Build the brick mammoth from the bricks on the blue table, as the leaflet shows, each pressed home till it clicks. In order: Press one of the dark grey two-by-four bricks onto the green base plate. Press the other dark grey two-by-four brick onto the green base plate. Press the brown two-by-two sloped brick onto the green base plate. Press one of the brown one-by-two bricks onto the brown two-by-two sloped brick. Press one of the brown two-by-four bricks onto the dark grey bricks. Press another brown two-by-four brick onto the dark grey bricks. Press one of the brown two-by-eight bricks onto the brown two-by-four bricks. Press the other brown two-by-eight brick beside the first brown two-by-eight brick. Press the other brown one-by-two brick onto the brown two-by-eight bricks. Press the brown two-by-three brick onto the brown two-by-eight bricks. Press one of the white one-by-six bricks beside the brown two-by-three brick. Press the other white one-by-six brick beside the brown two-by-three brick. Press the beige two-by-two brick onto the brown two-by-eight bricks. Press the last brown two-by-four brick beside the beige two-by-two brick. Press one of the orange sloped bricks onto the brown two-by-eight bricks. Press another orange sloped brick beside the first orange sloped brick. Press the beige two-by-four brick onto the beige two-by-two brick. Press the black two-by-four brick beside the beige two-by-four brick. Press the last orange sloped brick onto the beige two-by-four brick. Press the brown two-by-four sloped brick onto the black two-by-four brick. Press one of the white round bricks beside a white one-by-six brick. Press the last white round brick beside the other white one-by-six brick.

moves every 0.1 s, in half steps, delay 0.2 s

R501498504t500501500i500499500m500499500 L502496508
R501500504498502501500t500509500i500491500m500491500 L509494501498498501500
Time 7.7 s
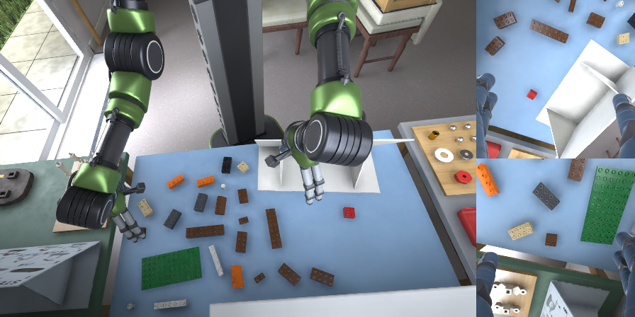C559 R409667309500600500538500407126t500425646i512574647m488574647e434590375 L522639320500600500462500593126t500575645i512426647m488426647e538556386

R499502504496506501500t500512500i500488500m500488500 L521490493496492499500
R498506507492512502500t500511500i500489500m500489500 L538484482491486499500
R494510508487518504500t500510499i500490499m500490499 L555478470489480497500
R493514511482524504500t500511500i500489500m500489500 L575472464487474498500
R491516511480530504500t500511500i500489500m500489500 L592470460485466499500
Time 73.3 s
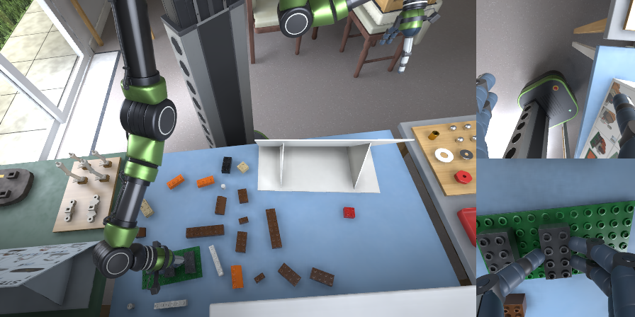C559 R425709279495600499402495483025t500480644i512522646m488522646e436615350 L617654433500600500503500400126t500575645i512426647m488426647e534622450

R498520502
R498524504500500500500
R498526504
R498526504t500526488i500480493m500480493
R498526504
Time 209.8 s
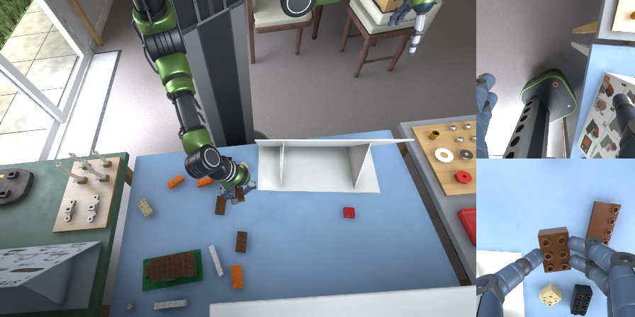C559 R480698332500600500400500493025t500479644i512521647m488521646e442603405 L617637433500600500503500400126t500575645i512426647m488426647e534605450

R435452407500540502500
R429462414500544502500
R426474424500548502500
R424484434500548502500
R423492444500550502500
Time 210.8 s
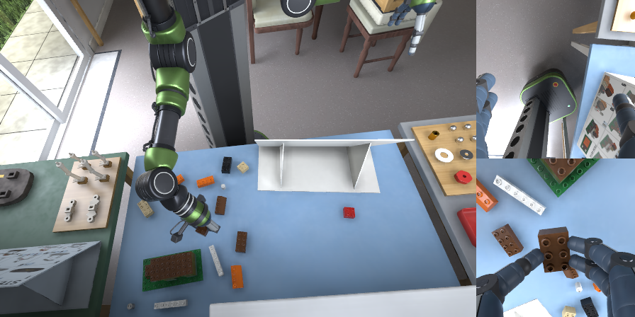C559 R455685303499600501413499549025t500479644i512521647m488521646e449605393 L617637433500600500503500400126t500575645i512426647m488426647e534605450

R425490450500550502500
R425490450500550502500
R425492450500550502500
R425494450500550502500
R425494450500550502500
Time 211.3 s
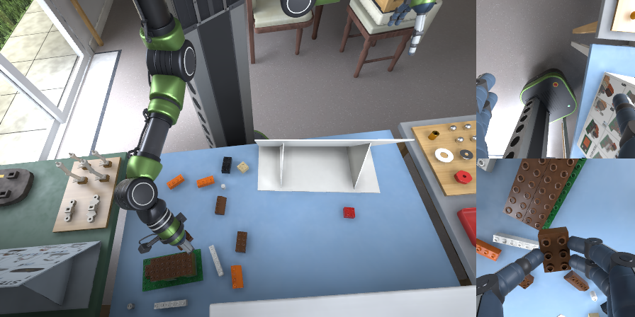C559 R440684293499600502434498575025t500479644i512521647m488521646e448605386 L617637433500600500503500400126t500575645i512426647m488426647e534605450

R425494450500550502500
R427494450500548502500
R429500450500548502500
R435510453500544502500
R448522465500534500500
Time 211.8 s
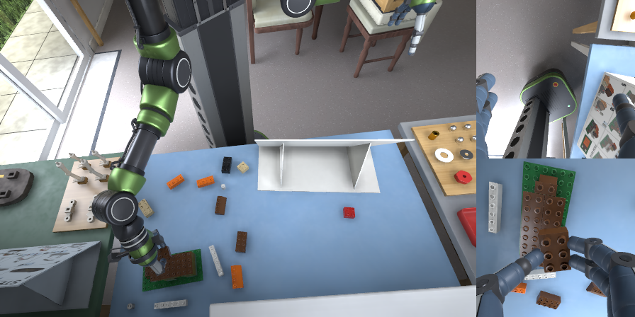C559 R426683282499600503463497593025t500479644i512521647m488521646e445605377 L617637433500600500503500400126t500575645i512426647m488426647e534605450

R463532476500524500500
R477536487
R488534495
R494530498t500525489i500476490m500477490
R498526500500502502500
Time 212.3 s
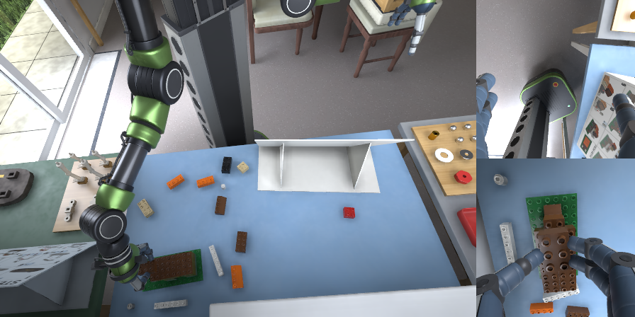C559 R416687275500600504485496599025t500479644i512521647m488521646e442604368 L617637433500600500503500400126t500575645i512426647m488426647e534605450

R500518502
hold
hold
hold
hold
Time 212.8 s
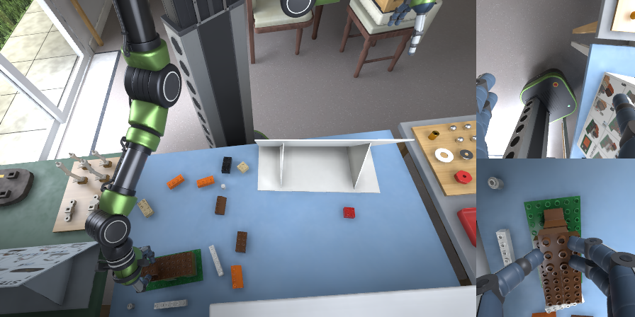C559 R416692275499600504487496599025t500479644i512521647m488521646e441603365 L617637433500600500503500400126t500575645i512426647m488426647e534605450

R502500504498500500500
R504502506
R504502506
R502502506498500500500
R500502504
R500504504
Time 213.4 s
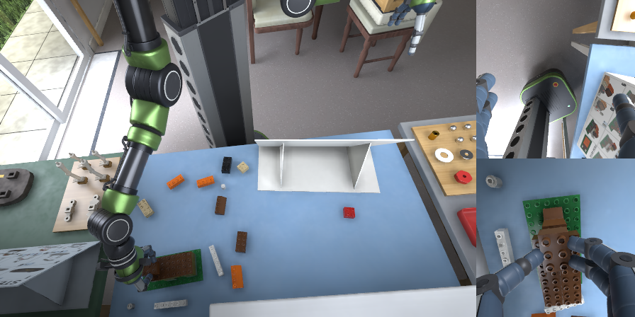C559 R416693275499600504487496599025t500479644i512521647m488521646e441603366 L617637433500600500503500400126t500575645i512426647m488426647e534605450

R500506504
R498508502
R498508502
R498506502
R498504502
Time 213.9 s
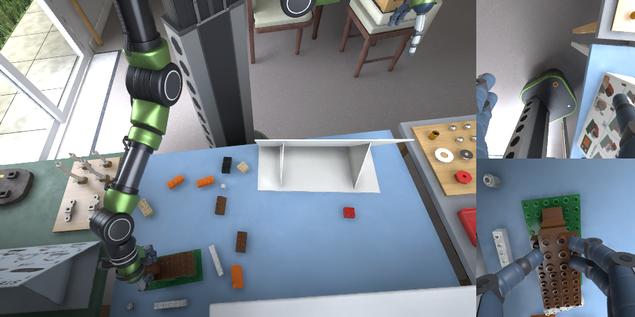C559 R416694276499600503487497599025t500479644i512521647m488521646e441603366 L617637433500600500503500400126t500575645i512426647m488426647e534605450

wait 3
R498506502
R498508502
R498512502
R498514502
R498518502
